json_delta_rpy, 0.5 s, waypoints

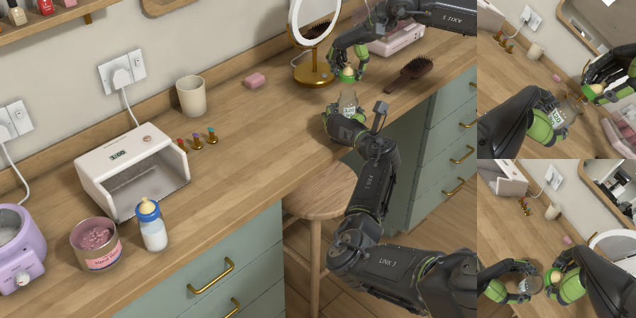R 639 -209 152, 1 0 -100, 93 35 1, 38, tips 17 19 124, 21 71 125, 4 74 125, -12 66 122, -27 68 109. L 620 -195 59, 53 -82 -21, -84 -54 0, 43, tips 16 -18 124, 21 -75 125, 4 -75 125, -12 -74 122, -27 -88 110. Camera -47 652 820, 61 -45 -65, -64 -76 -8

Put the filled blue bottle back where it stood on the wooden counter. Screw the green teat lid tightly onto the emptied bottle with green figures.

{"right": {"position": {"x": -12.1, "y": 7.2, "z": -6.0}, "rotation": {"roll": 1.1, "pitch": -2.0, "yaw": -0.1}, "grip": 0.25, "thumb": {"thumb_x": 0.0, "thumb_y": 36.0, "thumb_z": -12.0}, "index": {"index_x": -0.5, "index_y": -18.7, "index_z": -5.2}, "middle": {"middle_x": 0.6, "middle_y": -13.2, "middle_z": -4.0}, "ring": {"ring_x": 0.5, "ring_y": -4.3, "ring_z": -1.1}, "little": {"little_x": 0.2, "little_y": 1.7, "little_z": 0.0}}, "left": {"position": {"x": -0.8, "y": -0.5, "z": -0.5}, "rotation": {"roll": 0.3, "pitch": 0.3, "yaw": 0.7}, "grip": 0.29, "thumb": {"thumb_x": 1.1, "thumb_y": -36.1, "thumb_z": -11.6}, "index": {"index_x": -0.6, "index_y": 21.2, "index_z": -5.0}, "middle": {"middle_x": 0.3, "middle_y": 11.0, "middle_z": -3.0}, "ring": {"ring_x": 0.5, "ring_y": 6.4, "ring_z": -1.1}, "little": {"little_x": -0.1, "little_y": -0.9, "little_z": 0.0}}}
